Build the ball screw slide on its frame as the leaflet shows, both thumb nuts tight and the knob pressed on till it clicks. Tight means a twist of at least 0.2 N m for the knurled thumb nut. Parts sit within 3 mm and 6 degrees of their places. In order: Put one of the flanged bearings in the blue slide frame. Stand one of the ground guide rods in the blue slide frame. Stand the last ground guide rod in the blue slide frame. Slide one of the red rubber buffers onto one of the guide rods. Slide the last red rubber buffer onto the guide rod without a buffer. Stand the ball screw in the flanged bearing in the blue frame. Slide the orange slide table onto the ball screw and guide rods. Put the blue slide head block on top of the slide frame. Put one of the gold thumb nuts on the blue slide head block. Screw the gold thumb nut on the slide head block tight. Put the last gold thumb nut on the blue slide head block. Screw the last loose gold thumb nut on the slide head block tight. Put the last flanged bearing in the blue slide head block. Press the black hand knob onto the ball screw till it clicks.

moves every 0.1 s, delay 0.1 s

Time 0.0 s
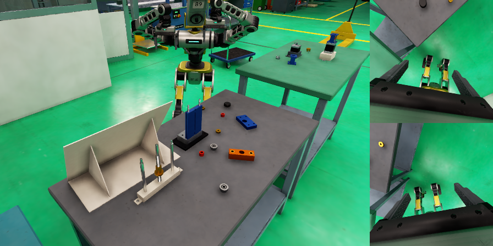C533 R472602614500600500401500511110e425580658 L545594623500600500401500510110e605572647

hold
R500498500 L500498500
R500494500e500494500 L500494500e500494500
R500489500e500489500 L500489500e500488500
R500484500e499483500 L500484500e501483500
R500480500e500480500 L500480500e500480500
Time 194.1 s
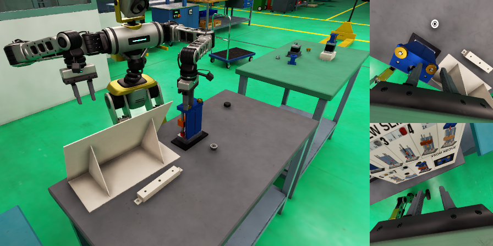C533 R409603448508599489419500441040e340569480 L504621473500600500463500407045e525568542

L510476506500476498500
L517480510500468497500
L522485514500463496500
L526491515501461496500
L526495515501461496500
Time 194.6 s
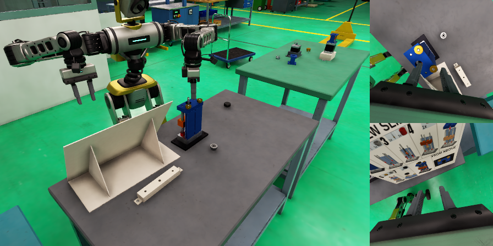C533 R409603448508599489419500441040e340569480 L512611478505600500514500401045e530562547

L526500514501461497500
L525503513502461497500
L523505512503461497500
L521506510503462497500
L520508509503462498500
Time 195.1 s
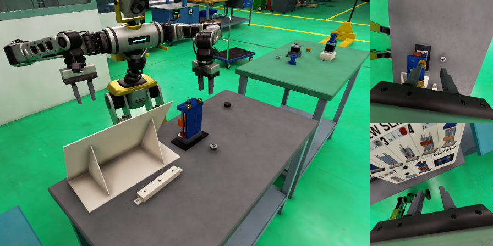C533 R409603448508599489419500441040e340569480 L525611485508599509576500435045e534562551

L519509508503461498500
L518511506503461499500
L517512504504461499500
L516514503504461500500
L513516501504462500500
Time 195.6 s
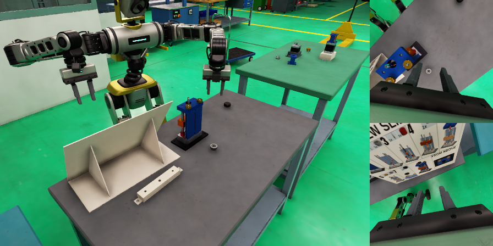C533 R409603448508599489419500441040e340569480 L535617488500598519600500502045e534566550

L510518499503462501500
L508519497503462501500
L507519494503461502500
L504519491503461502500
L502520489502462502500
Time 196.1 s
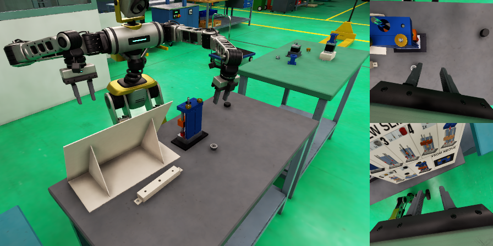C533 R409603448508599489419500441040e340569480 L540627487483597519574500568045e529573545

L501520487502462503500
L499520486501462503500
L497520485501462503500
L497520484500461503500
L495520483500461504500
